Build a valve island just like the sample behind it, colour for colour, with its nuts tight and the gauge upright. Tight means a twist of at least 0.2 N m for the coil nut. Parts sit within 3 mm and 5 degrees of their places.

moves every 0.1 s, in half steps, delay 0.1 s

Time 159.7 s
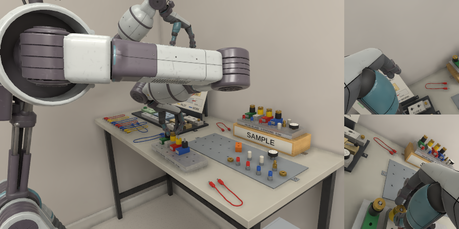C517 R493606535505600502599495514016t521540653i533576654m509576654e538530450 L514513589500600500421501438119t522514652i530370654m506370654e403525599

R500500504496610496500t500508498i499494499e452424620
R502500502496612496500e451406606
R502500502496614498500e452398590
R504498502496616498500e459410567
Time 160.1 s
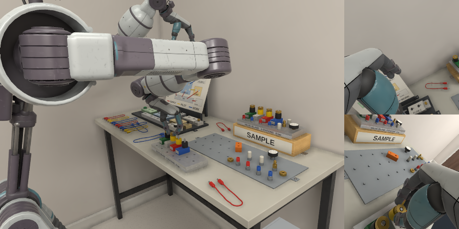C517 R493606536505600497578494438016t521540653i533576655m509576654e528512471 L514513589500600500421500438119t522514652i530370654m506370654e403525599

R504498500498616500500e480468531
R504498500498616500500
R504498500498616502500
R504498498500616502500e529536454
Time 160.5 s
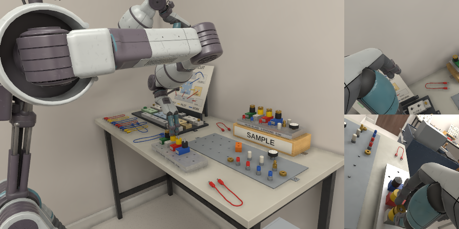C517 R493606536501600493505493400016t521540653i533575655m509576654e528512472 L514513589500600500421501438119t522514652i530370654m506370654e403525599

R502498498500614502500
R502498498500614502500
R502500496500614502500
R502500496502614502500e552528386
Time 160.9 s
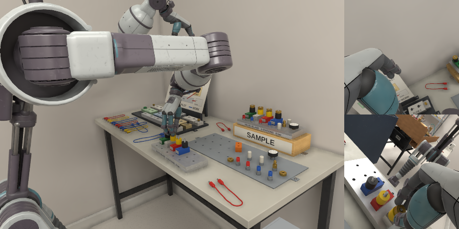C517 R494605536496600495429493430016t521539653i533575655m509576654e536517457 L514513589501600500421501438119t522514652i530370654m506370654e403525599

R502498496502616502500
R502498496504616502500
R500500496504612502500
R500500496504606502500
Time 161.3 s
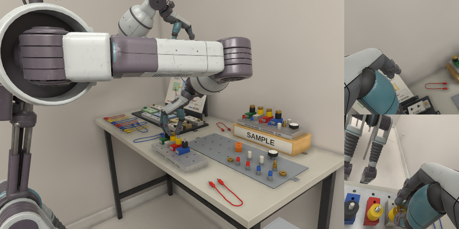C517 R494605535495600498400495495016t520539653i533575655m509576654e543519438 L514513589501600500421501438119t522514652i530370654m506370654e403525599

R500500496504600502500e521456404
R498498498504586502500
R498498498504570502500
R498500498504542502500
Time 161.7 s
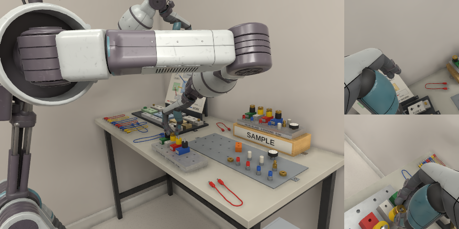C517 R494605535495600502422495562016t520540653i533575655m509576654e548510420 L514513589501600500421501438119t522514652i530370654m506370654e403525599

R498498500504516500500
hold
hold
Rt502507498m500498499
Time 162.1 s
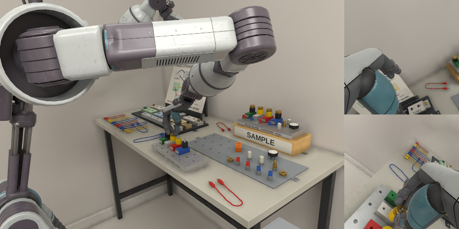C517 R493606535496600505435493576016t520539653i533575655m509576654e548504418 L514513589500600500421501438119t522514652i530370654m506370654e403525599

R500500500500494500500t501503500i500498500m500499500
R500500502500476500500t500499500i500501500m500501500
R502500502500454500500
R502500502500430500500i500501500m500501500
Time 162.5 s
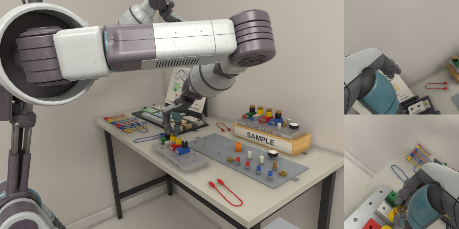C517 R493605535495600505430493571017t520538654i533575655m509576654e548507418 L514513589501600500421501438119t522514652i530370654m506370654e403525599

R502500502498412500500t500499500i500501500m500501500
R500502504498400500500t500497500i500503500m500503500
R498502506498392500500t500496500i500504500m500504500
R496500506498388500500m500504500
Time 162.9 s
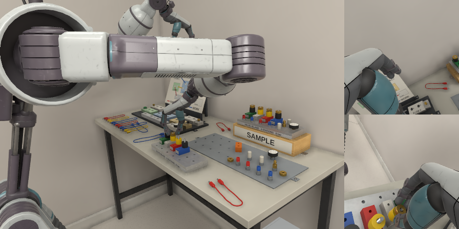C517 R494605535494600502402493519021t520537654i533577655m509579654e546519429 L514513589500600500421501438119t522514652i530370654m506370654e403525599

R498500504496386498500t500499500i500503500m500501500
R498500502496386496500t501500500i500501500e451482626
R496500502496386496500
R498498502498386496500t501501500
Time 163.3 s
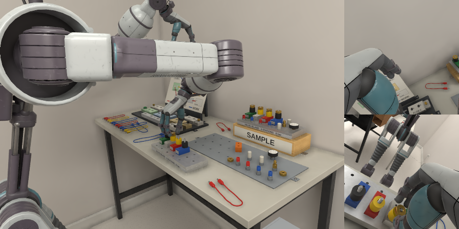C517 R494606535494600497426493433027t520534653i533581655m509581654e535519459 L514513589500600500421500438119t522514652i530370654m506370654e403525599

R496500502498384496500
R498500502498384494500e459462569
R496500500498386494500
R498498500500386496500
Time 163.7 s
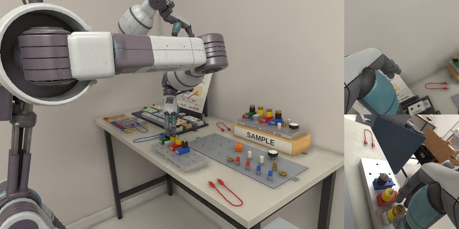C517 R493606535499600494500494400026t521535653i533581655m509581654e527513472 L514513589500600500421501438119t522514652i530370654m506370654e403525599

R498498498500386496500e485446521
R500498498500386496500
R500498498500386496500
R500500498500384498500
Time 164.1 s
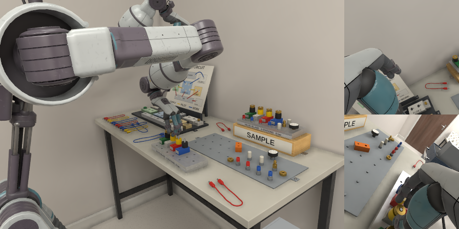C517 R493606535504600495574493433026t521535653i533581655m509581654e526502474 L514513589501600500421501438119t522514652i530370654m506370654e403525599

R500498498502384500500
R500498496502386500500e545482429
R500498496502386500500e559504404
R502500494502386500500
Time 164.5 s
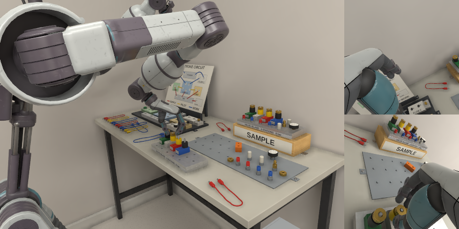C517 R493606536507600499600493500026t521535653i533581655m509581654e531495467 L513513589501600500421501438119t522514652i530370654m506370654e403525599

R504496498504386500500
R500496498504388502500
R498498496502392504500
R502498496502396504500e532484387
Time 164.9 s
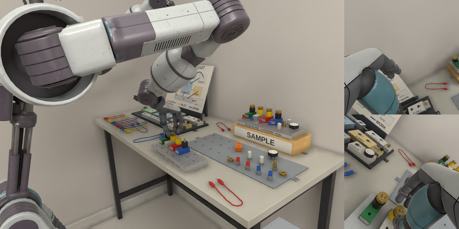C517 R493606535506600504568493573026t521535653i533581655m509581654e540488447 L514513589501600500421501438119t522514652i530370654m506370654e403525599

R504500496502402504500e532514389
R506502494500408504500e522514414
R506500498500416504500e505486462
R504496502502428504500e489450509
